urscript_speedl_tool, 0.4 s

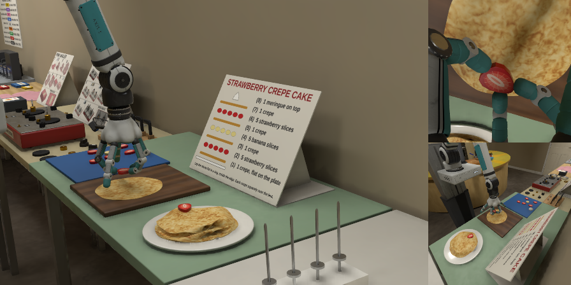R -263 480 1521, 0 100 1, 100 0 4, 33, tips 0 -27 133, 106 -34 135, 14 18 132, -13 19 133, -104 -34 136. Base. Camera 544, -2 26 97, 100 6 0

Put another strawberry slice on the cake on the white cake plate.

speedl(in_tool([-0.216, 0.110, -0.001, 0.01, -0.01, 0.04]), a=5)
rq_move(206)
set_thumb([0.000, 0.000, 0.000])
set_index([0.000, 0.000, 0.000])
set_middle([0.000, 0.000, 0.000])
set_ring([0.000, 0.000, 0.000])
set_little([0.000, 0.000, 0.000])
set_base([0.000, 0.000, 0.000])
